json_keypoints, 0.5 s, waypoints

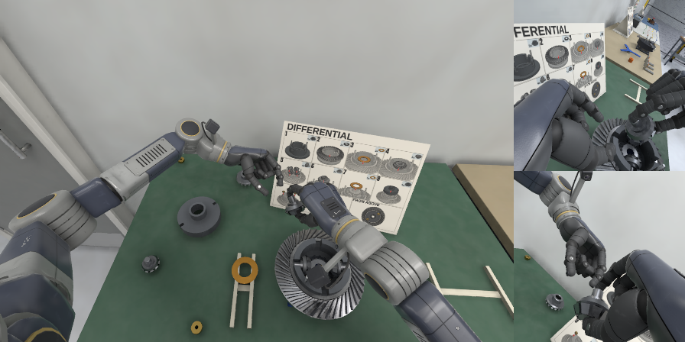R 424 -66 257, 51 34 -79, 70 37 61, 23, tips 14 20 124, 16 71 125, 7 45 62, -10 42 56, -22 42 50. L 477 -13 251, -66 -56 -50, -64 77 0, 18, tips 15 -24 125, 15 -70 125, 6 -43 72, -10 -41 64, -22 -40 58. Base. Camera 111 4 710, 67 4 -74, 5 -100 0
{"right": {"points": [362.0, -106.7, 351.3, 408.6, -74.4, 243.5, 438.5, -58.5, 269.6], "thumb": [14.4, 20.1, 124.2], "index": [15.6, 71.0, 125.3], "middle": [6.5, 44.7, 62.5], "ring": [-10.4, 42.5, 56.0], "little": [-21.9, 41.9, 50.5]}, "left": {"points": [557.0, 53.2, 310.9, 465.2, 1.2, 250.8, 489.7, -28.0, 250.6], "thumb": [15.1, -23.6, 124.7], "index": [15.3, -69.9, 125.3], "middle": [6.1, -43.4, 72.5], "ring": [-9.6, -40.6, 64.4], "little": [-21.8, -40.0, 57.6]}, "base": [0.0, 0.0, 0.000]}

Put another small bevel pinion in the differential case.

{"right": {"points": [375.2, -114.5, 348.6, 396.8, -113.8, 229.7, 422.5, -107.5, 237.6], "thumb": [17.5, 48.3, 116.2], "index": [18.6, 44.1, 116.3], "middle": [6.6, 44.6, 62.6], "ring": [-10.5, 43.5, 56.0], "little": [-21.6, 41.9, 50.4]}, "left": {"points": [551.6, 117.3, 314.7, 465.5, 77.1, 238.9, 487.5, 46.0, 240.1], "thumb": [15.3, -23.7, 124.7], "index": [15.4, -70.2, 125.7], "middle": [6.1, -43.5, 74.5], "ring": [-9.6, -40.6, 65.8], "little": [-21.7, -39.7, 59.2]}, "base": [-0.1, -0.2, 0.000]}
